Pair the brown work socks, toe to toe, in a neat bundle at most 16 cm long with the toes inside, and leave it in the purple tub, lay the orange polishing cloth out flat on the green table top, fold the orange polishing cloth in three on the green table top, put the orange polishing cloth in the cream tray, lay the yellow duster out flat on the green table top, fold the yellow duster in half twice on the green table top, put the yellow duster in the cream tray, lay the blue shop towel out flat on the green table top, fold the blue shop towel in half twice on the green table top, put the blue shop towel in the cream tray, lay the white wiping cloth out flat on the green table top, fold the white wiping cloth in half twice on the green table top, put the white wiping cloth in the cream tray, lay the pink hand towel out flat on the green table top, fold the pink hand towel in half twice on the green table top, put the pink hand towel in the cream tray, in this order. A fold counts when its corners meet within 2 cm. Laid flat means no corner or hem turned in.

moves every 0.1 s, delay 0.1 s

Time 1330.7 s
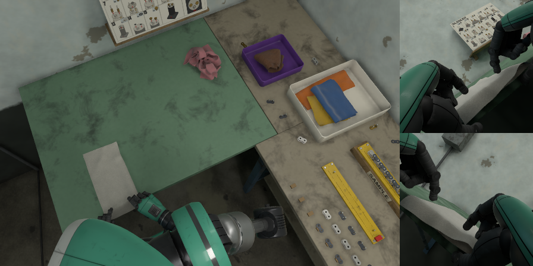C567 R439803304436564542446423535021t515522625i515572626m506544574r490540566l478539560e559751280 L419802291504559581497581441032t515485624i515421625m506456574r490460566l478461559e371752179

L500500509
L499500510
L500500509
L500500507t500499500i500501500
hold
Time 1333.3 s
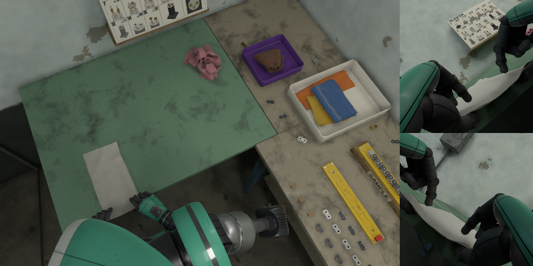C567 R441800304435563542447422534005t515532624i516561626m507544574r490540566l478539559e560749280 L418800292504564577497577437007t515469624i516438626m507457574r490460566l479461560e370750178

R502501500499500499500t500505500i501495500 L499501498499500500500t500496500i501506500
R501500500500500499500t500504500 L500501499t500496500i501506500
R500500500t500505500i500495500 Lt500496500i501506499
Rt500505500i500495500 Lt500496500i501506499
Rt500501500i501494499 Lt500495500i501506499
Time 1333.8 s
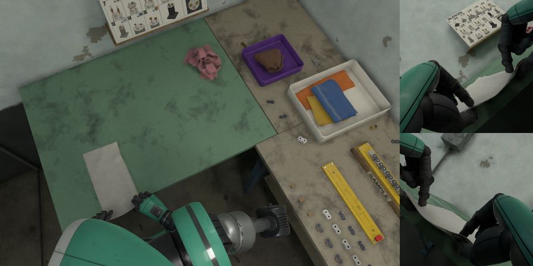C567 R441801304436564542446423535000t515538625i516555626m507544574r490540566l478539559e560749280 L418800292504564576497577436000t515464625i516446626m507457574r490460566l479461560e370750178

Rt500500499i501492498 Lt500494500
Rt500506498i501494498 Lt500493499i500502499
Rt500512497i501491497m500500498r500500498l501500498 Lt500491499
Rt500511498i501493498m500500497r500500497 Lt501493498i501507498
Rt500513497i501492498m500500497r500500497l501500497 Lt501490496i502512496m500500498r500500498l500500498
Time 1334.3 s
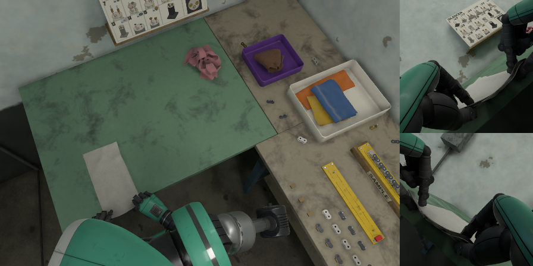C567 R441800304436564542446423535000t515536626i517552626m507544573r490540565l479539558e560749280 L418800292505564576497577436000t515461626i516444626m507457574r490460566l479461560e370750178

Rt501514496i502491497m500500497r500500497 Lt501491497m500500497r500500497l501500497
Rt500511497i501492498m500500497r500500497l500500498 Lt501491497i502510497m500500497r500500497
Rm500500497l500501498 Lt501490497i502511497m500500497r500500497l501500497
Rt500511497i501490497m500500497r500501498 Lm500500497r500500497
Rt501513496i502490497m500500497r500501498l500501498 Lt500488496i501512496m500500497r500500497l500500498
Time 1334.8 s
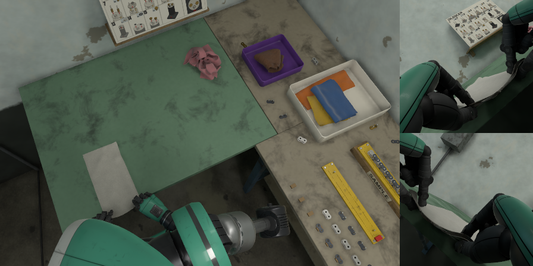C567 R441800304436564542446423535000t515537626i516553626m507544568r490540560l479540555e560749280 L418800292504564577497577436000t515462625i517447626m507456570r490460562l479461556e370750178

Lt500486495i501513495m500500497l500500498
Rr500501499 Lt501485495i502514495m500500497r500499498l500499498
Lt502484495i503514495m500500497r500499498l500499498
Rm500500501l500500501 Lt502483495m500500497l500499498
Rr500500501 Li501514495m500499498r499499498
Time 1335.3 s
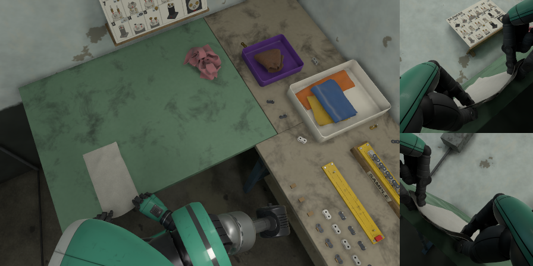C567 R441800304436564542446423535000t516537626i517553626m507544566r490542559l479541553e560749280 L418800292504564577497577436000t516463626i518448626m507456565r490459558l479460553e370750178

Lt500483494l500499499
Lm500499499r500499499l500499499
Lr500498499
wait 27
L499500500
R500497501499499499500 L499497501498501500500
R499493501499498498500 L499493501
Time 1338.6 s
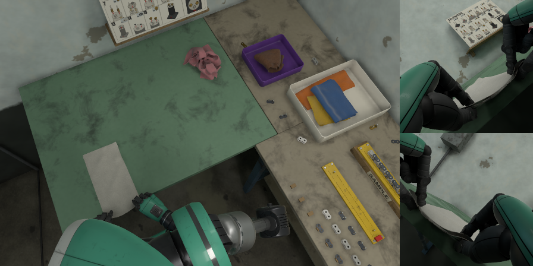C567 R441800304436564541446424535000t516537626i517553626m507544567r490542560l478541554e561749280 L418800292505565576497576435000t514463625i516448626m507455563r490457556l478458551e370750178

R499490502498497498500 L498489502497502500500t501485495i502513495
R499488503498497498500t500511497i501491497r500500499 L498487504497502500500t501487496i502511496
R498486506495499496500t500510497i501492497 L497485507493502499500t501488497i501509497
R496485509491500493500 L495484509489501498500t501487497m500500501r500500501l500500501
R494483512489500492500 L494481512487500496500t501486496i502510497
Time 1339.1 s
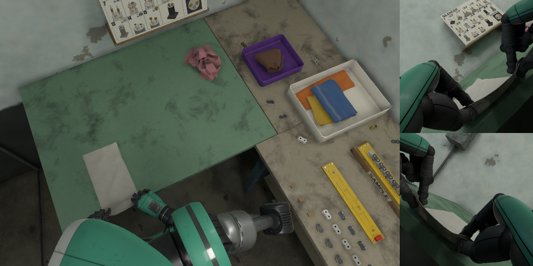C567 R441795306439572534440430539000t515537626i517552626m507544567r490541559l478541554e563745282 L417794294508572569496569428000t514463626i517448626m507455563r490457556l478458551e368747176

R492481515489499492500t500512496i501491497 L493480515487500496500i502511496
R491480517489499491500t500514496i501490497m500500499l500500499 L492480517487501496500t501485496i502512496
R491480518489500491500t500512497i501492497 L491481518486501496500t501485495i502514495r500500499l501500499
R491481519486501491500t500513497i501490497 L491482519484499495500t502484494i503515494m500500499
R491481519484502491500t501511497i502490497 L490481519482498493500t502483494i503516494
